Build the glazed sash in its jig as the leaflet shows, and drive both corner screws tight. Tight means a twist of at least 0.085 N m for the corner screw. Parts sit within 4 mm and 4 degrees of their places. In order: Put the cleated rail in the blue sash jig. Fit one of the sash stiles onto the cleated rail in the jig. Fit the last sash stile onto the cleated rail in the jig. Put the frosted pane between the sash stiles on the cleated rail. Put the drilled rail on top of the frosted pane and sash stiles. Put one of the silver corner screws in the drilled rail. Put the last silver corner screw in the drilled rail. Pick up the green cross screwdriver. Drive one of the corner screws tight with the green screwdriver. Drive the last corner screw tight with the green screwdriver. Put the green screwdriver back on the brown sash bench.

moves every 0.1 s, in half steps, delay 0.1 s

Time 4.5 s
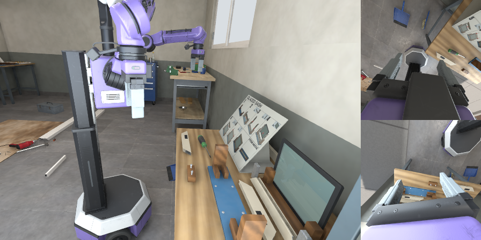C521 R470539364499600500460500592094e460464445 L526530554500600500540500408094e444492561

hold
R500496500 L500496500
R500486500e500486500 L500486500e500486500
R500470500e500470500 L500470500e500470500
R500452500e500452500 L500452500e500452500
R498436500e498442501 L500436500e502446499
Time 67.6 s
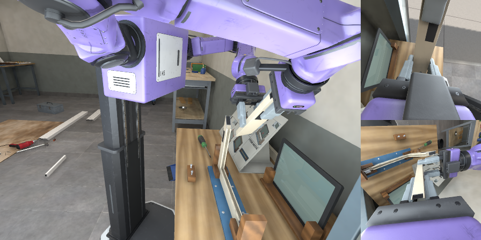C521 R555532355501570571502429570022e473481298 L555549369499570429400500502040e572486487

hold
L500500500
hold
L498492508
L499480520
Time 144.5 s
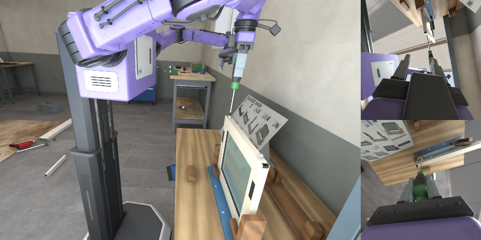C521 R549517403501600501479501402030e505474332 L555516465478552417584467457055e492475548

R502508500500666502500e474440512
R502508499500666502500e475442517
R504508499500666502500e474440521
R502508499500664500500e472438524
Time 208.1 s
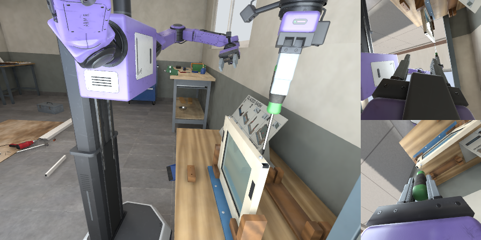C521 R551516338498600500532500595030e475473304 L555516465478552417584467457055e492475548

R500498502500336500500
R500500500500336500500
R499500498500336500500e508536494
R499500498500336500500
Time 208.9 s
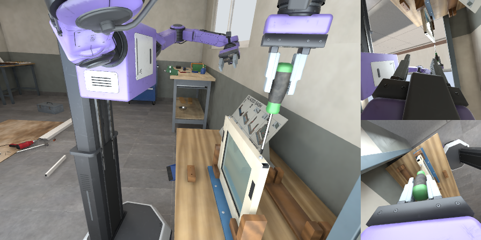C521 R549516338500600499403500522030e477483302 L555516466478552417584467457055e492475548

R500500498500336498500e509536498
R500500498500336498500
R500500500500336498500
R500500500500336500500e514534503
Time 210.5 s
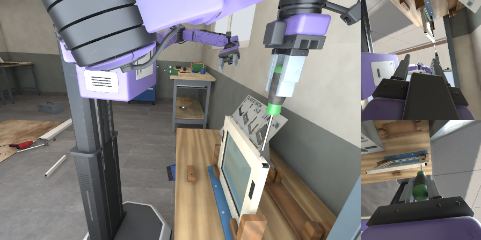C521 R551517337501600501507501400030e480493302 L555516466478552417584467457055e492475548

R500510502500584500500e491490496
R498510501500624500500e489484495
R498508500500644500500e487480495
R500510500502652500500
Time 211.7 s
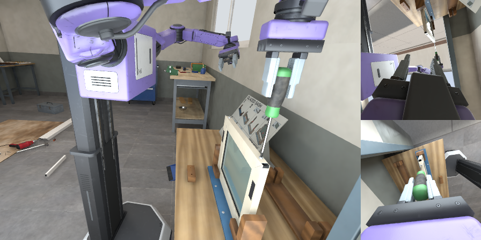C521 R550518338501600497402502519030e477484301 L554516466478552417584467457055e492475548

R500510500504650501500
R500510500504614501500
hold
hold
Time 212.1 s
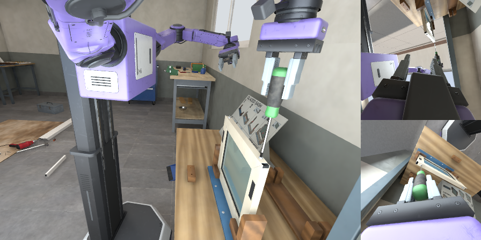C521 R550518338500600498441502581030e476480302 L554516466478552417584467457055e492475548

hold
hold
hold
R502510500501550502500
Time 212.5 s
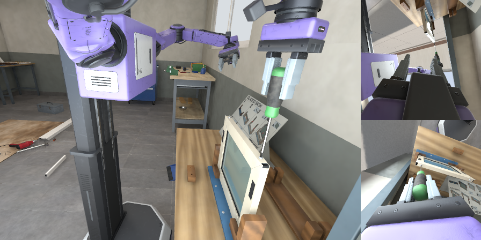C521 R550518338500600498453502588030e476479302 L554516466478552417584467457055e492475548

R502510500502588500500
R502510499502592500500e497486503
Re496498499
hold
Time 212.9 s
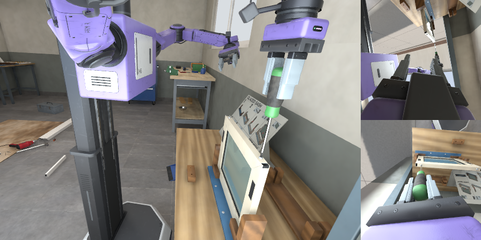C521 R550518338499600498480502598030e476477303 L554516466478552417584467457055e492475548

hold
hold
hold
R500508498502488500500
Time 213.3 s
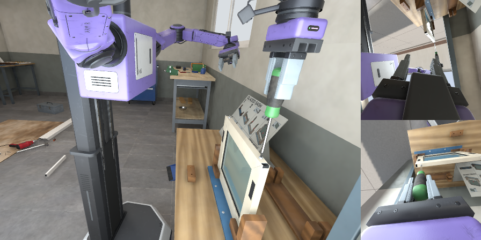C521 R550518338499600499492501600030e476477303 L554516466478552417584467457055e492475548

R502504499502472500500
R502492499502456500500
R504480501500444502500
R502478500500426500500
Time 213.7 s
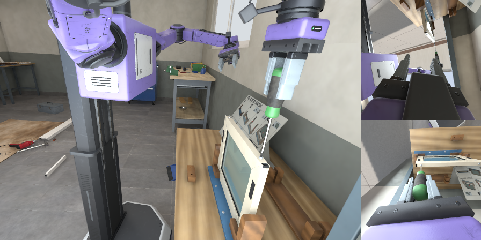C521 R550518338499600499479500598030e476477303 L555516466478552417584467457055e492475548

R500480502500408500500
R498490501500394500500e503522495
R498496501500386500500e507526496
R500500500500382500500
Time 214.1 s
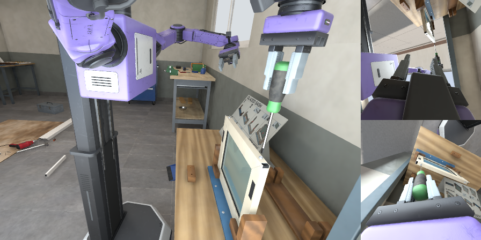C521 R550515338499600499438500579030e476478303 L555516466478552417584467457055e492475548

R501500502500386500500
R500496516499408498500
R499492539498434493500
R499486572497450487500e518504509
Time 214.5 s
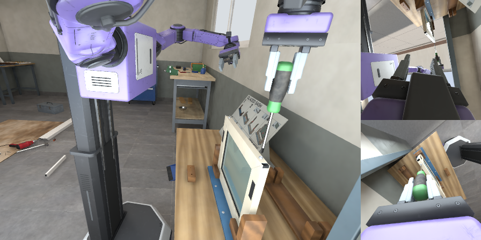C521 R550515339500600498406501535030e477481302 L555516465478552417584467457055e492475548

R500482601496456483500e527500515
R499486621496454481500e536500521
R499490630497452479500
R496496633497452479500
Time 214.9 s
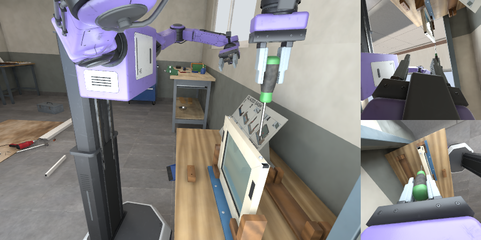C521 R550513352509600497401509512030e480481304 L555516465478552417584467457055e492475548

R496496635497452477500
R496500637497452477500e551504537
R497500639497452477500
R497500639497450477500
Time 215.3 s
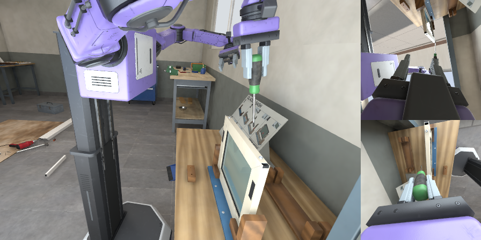C521 R549513372521598499403520487030e487481308 L555516465478552417584467457055e492475548

R497496639497450479500
R495494639497450477500e558504557
R496496637497452479500e561510564
R496496637497452477500
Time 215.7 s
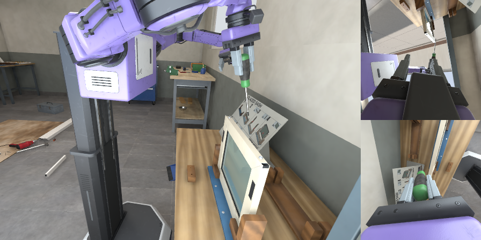C521 R549513392531595503412530463030e495480316 L555516466478552417584467457055e492475548

R498496635497452477500
R498496635497450477500
R498496635497450477500e551514578
R497498639497450477500e550520584
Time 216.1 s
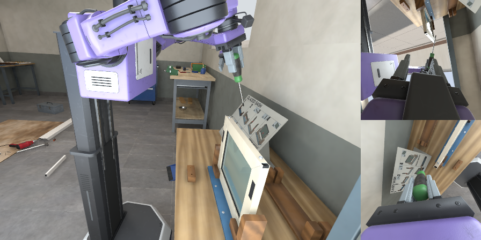C521 R549512412540591510428538442030e504482326 L555516466478552417584467457055e492475548

R496502643497452477500e548526590
R496512645497452477500e544528597
R497520641497452477500e539538594
R495524631499454479500
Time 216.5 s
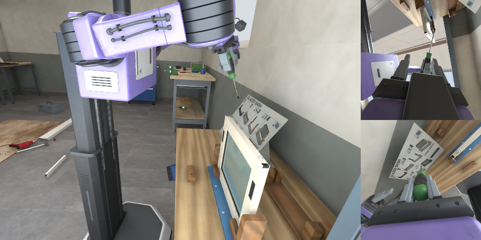C521 R549513433546586519449544426030e511484339 L555516466478552417584467457055e492475548

R497524614498460481500
R497518588499468485500
R499512564499476487500e510524542
R501506537
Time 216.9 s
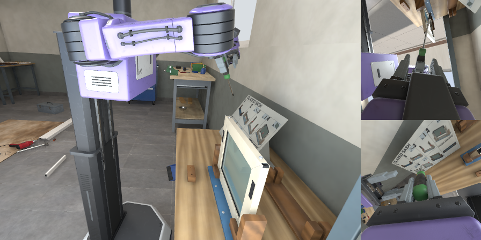C521 R548516449549582528470547417030e515489351 L555516466478552417584467457055e492475548

hold
hold
hold
hold
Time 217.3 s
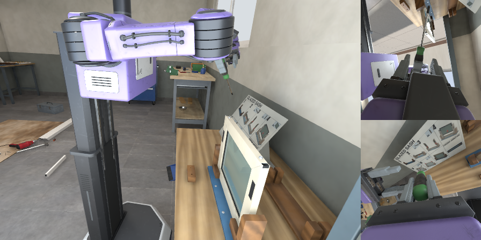C521 R548517453550581531475547416030e516491355 L555516466478552417584467457055e492475548

L497508489
L492516475500498498500
L487528460
L485534451
L482536446
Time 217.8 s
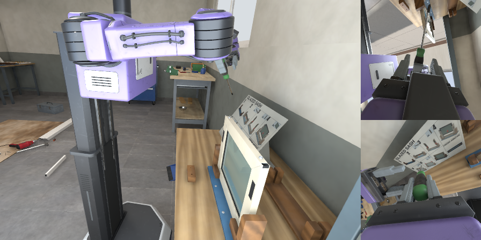C521 R548517453550581530475547416030e516491355 L554518462479552417584466458055e492475547

L484534449
L484528455
L490522467
hold
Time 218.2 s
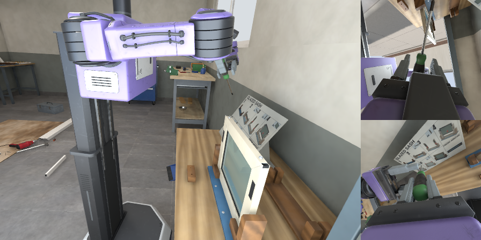C521 R548517453550581530475547416030e516491355 L551523455479552417584466458055e495475546

L497506489
hold
hold
hold
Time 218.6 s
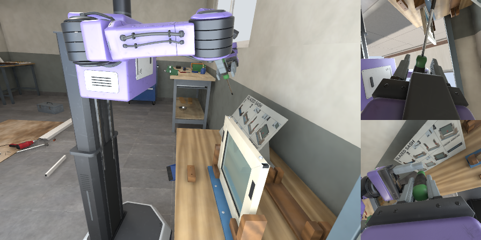C521 R548517453550581530475547416030e516491355 L551524453480552417584466458055e496474545

L498500500502500500460
L500500500502500500460
L500500500500500500466
L500500500500500500500
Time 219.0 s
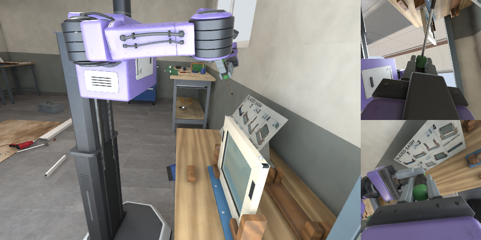C521 R548517453550581531475547416030e516491355 L551524453479553417584466458028e496474545

hold
hold
R498498500500500500525
hold
hold
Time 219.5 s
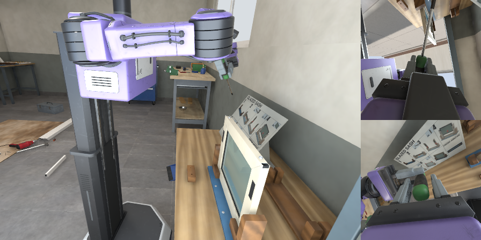C521 R548517453550581530475547416055e516491355 L551524453479553417584466458028e496474545

R500500500
R495492497
R485476492
R472452481
R460432470e490456475 L498500500
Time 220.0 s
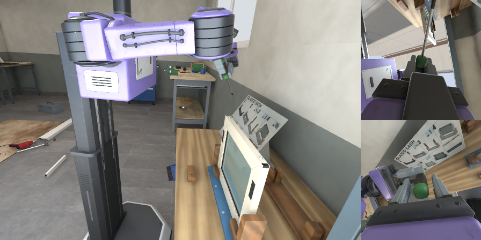C521 R547515452550581530475547416055e516490354 L551524453479553417584466458028e496474545

R454428454501504502500e485452461 L496504499500504498500
R457440438501508506500e482458455 L494514501501510494500
R466464418500516510500e477466435 L493528504503520488500
R481490392500526516500e470478419 L490544508502530482500
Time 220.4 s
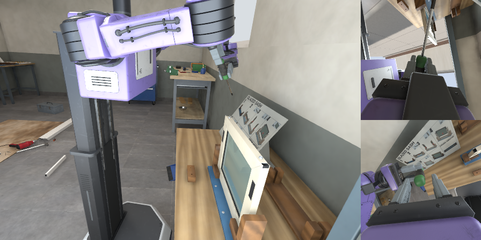C521 R541506446550581530472548416055e514484350 L550525453478553418583465456028e496474545

R490510372499534520500e463486405 L489556510504538476500
R493524358500540525500e456494395 L486564509504544474500
R493528350500542527500e448498393 L484566508505546472500
R495530344500542527500e440502393 L482566508505546472500
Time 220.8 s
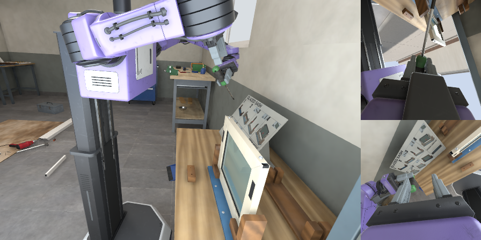C521 R539506428546586523455545423055e509481337 L549533454470557424568458441028e500475543

R495530342500542527500e434508398 L482564508505546472500
R495532344500544527500e430512401 L484564508505546472500
R493532344498544526500e424514405 L485564511505546472500
R491534343498544526500e419518410 L487566511505546472500
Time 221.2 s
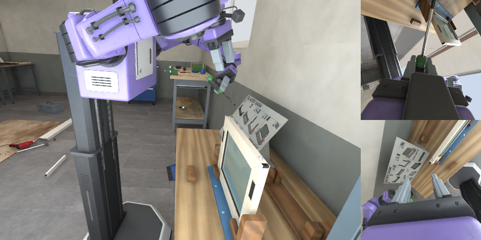C521 R539511406539591514435538435055e500482321 L546543456461564434546451426028e505476539

R489534341498544526500 L489566512505546472500
R487532340500544527500 L489566512505546472500
R487530340500544527500 L489568512505548472500
R489528341500544527500e410520439 L488568514505546472500e523516483
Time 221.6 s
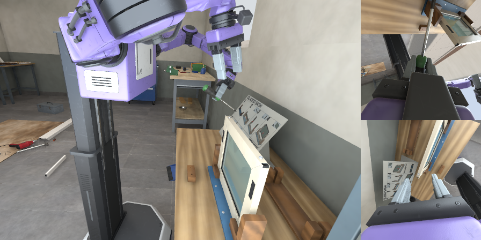C521 R537515383529596506418528451055e488485308 L545553457456571445520448417028e509478536

R491528341500542527500e416522449 L488570514505548470500e521516482
R494528340500544527500e420524456 L490568514505546470500e518516486
R493530342500542527500 L490570514505546470500e518514484
R490532345500542527500 L490568514505546472500e518514484
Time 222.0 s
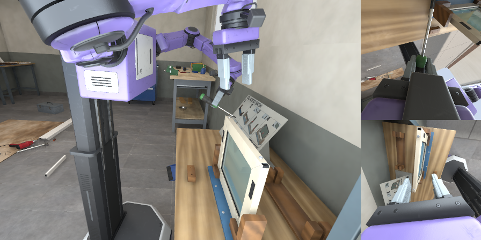C521 R536519360517599502406517470055e475488299 L543563459455579457492449414028e512480533

R487534357500540525500 L492568515505546472500e516512485
R488532370499536522500 L492570515505546472500e516514485
R492528391498530518500 L492570515505546470500e516516485
R496520417499524514500 L490570514505546470500
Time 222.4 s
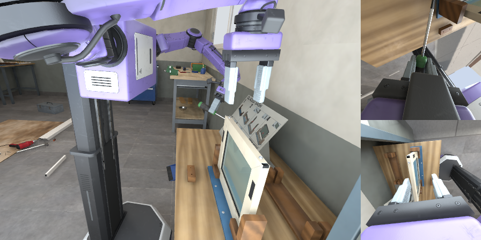C521 R535523339505600500401505489055e465491295 L542574461458586470465454418028e515482531

R497512446498516510500 L491570512505546470500
R499506471 L491568512505546470500
R499502485 L493568513505546470500
L493566513505546472500
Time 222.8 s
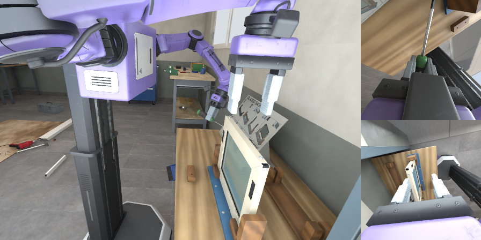C521 R534525331500600499400500498055e462492294 L540584463466592481440463429028e517484529

L493566513505546472500e511518490
L494564509505548472500
L494564509503546470500
L494562507503546470500
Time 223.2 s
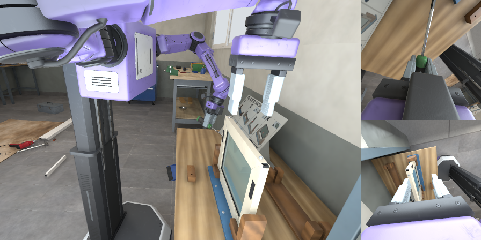C521 R534526330500600499400500498055e462492294 L540594465476597490421475445028e519487527

L494564509503546470500
L494564509505546472500e512522484
L494564509505544472500
L494562507504540476500
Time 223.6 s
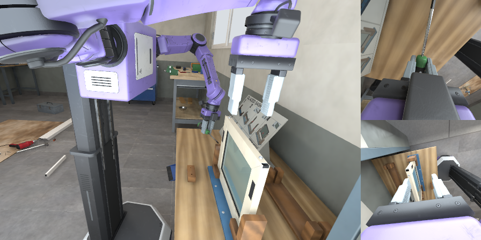C521 R534526330500600499400500498055e462492294 L539604466489599497407488465028e521489524

L499562506503532480500
L499568504501522486500
L501568504
Re500498500 L500564502e511544482
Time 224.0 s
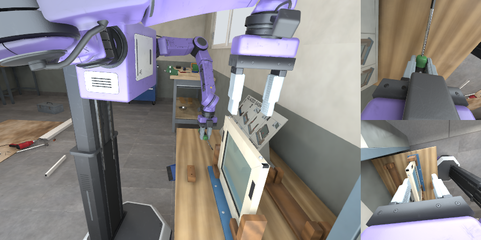C521 R534525330500600499400500498055e462492294 L538614467498600499402498480028e523494521

L500554500
L498544500
L498532500
hold
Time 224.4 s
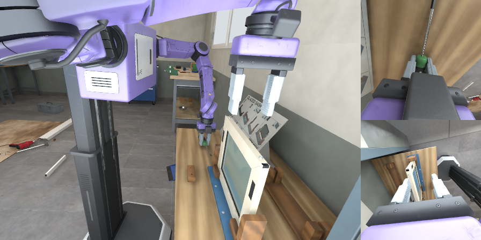C521 R534525330500600499400500498055e462492294 L539622467500600499402499482028e525500518

hold
hold
hold
L500500502500500500522
hold
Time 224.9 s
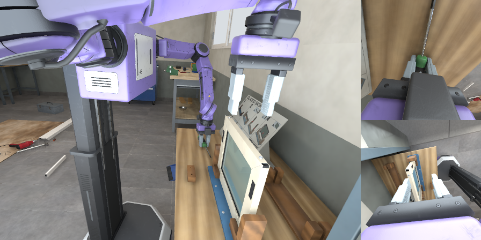C521 R534526330500600499400500498055e462492294 L538624467500600499402500482028e525502517

hold
hold
L500496500
L499484498
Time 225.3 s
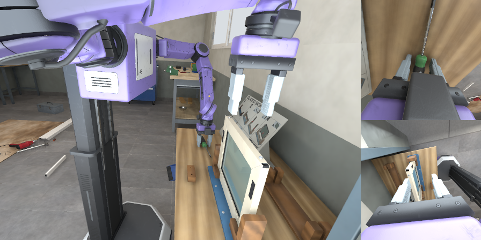C521 R534526330500600499400500498055e462492294 L538624468500600499402499482050e525502518

L499464498
L500436498e488460524
L500410500
L500390500
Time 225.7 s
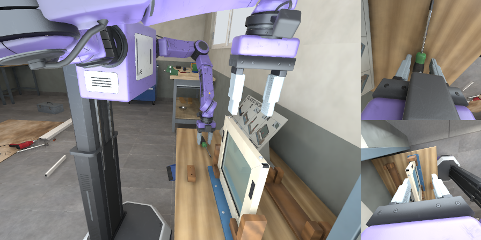C521 R535526330500600499400500498055e462492294 L538618467500600499402500482050e525499519

L500380502
L500378502e466426539
L500380500e461432540
L500390500
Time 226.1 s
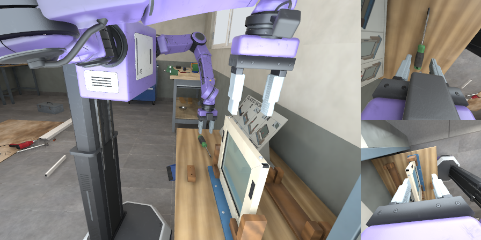C521 R534525330500600499400500498055e462492294 L538601468500600499402500482050e521488524

L498402500
L498424501
L496446501
L498468501
